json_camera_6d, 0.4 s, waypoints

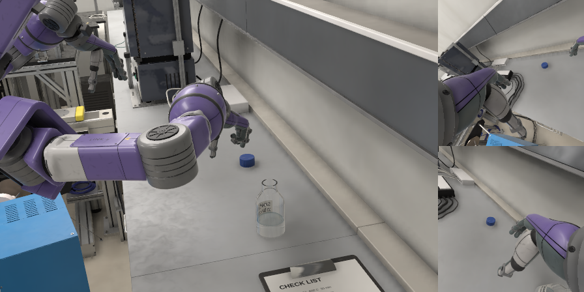R 22 3 1277, -8 82 57, 76 -32 56, 80, tips 15 -1 124, 24 94 126, 6 94 125, -10 40 66. L -293 -168 1276, 6 91 41, -53 38 -76, 96, tips 15 12 123, 21 -106 124, 4 -106 125, -13 -107 122. Camera 687, -6 -91 -41
{"right": {"position": [0.022, 0.003, 1.277], "rotation": [-0.642, -0.480, 0.598, 0.762, -0.317, 0.565], "gripper": 0.080, "thumb": [0.015, -0.001, 0.124], "index": [0.024, 0.094, 0.126], "middle": [0.006, 0.094, 0.125], "ring": [-0.010, 0.040, 0.066]}, "left": {"position": [-0.293, -0.168, 1.276], "rotation": [0.845, 0.171, -0.507, -0.531, 0.377, -0.759], "gripper": 0.096, "thumb": [0.015, 0.012, 0.123], "index": [0.021, -0.106, 0.124], "middle": [0.004, -0.106, 0.125], "ring": [-0.013, -0.107, 0.122]}}

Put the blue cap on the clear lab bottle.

{"right": {"position": [0.073, 0.000, 1.424], "rotation": [-0.492, -0.628, 0.603, 0.862, -0.255, 0.437], "gripper": 0.081, "thumb": [0.015, -0.001, 0.125], "index": [0.023, 0.094, 0.126], "middle": [0.006, 0.094, 0.125], "ring": [-0.010, 0.040, 0.066]}, "left": {"position": [-0.292, -0.169, 1.276], "rotation": [0.845, 0.171, -0.507, -0.532, 0.377, -0.758], "gripper": 0.096, "thumb": [0.015, 0.012, 0.123], "index": [0.021, -0.106, 0.124], "middle": [0.004, -0.106, 0.125], "ring": [-0.013, -0.107, 0.122]}}
